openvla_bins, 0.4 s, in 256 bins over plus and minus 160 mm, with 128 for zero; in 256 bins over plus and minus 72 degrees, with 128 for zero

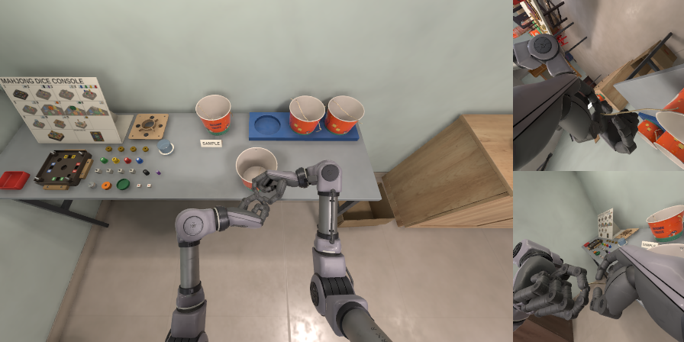R 7 86 614, -64 77 5, -72 -62 31, 5, tips 16 32 108, 22 61 110, 5 44 74, -11 40 66, -27 38 60. L 24 83 588, 58 -64 51, -72 -70 -5, 0, tips 14 -43 108, 21 -49 109, 5 -45 63, -12 -43 56, -28 -40 50. Base. Head 0 62. Camera 1596, 0 -47 -88

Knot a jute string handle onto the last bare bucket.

126 131 128 128 128 128 13 128 128 128 128 128 128 128 128 128 128 128 128 128 128 128 128 128 128 128 128 128 0 128 128 128 128 128 128 128 128 128 128 128 128 128 128 128 128 128 128 128 128
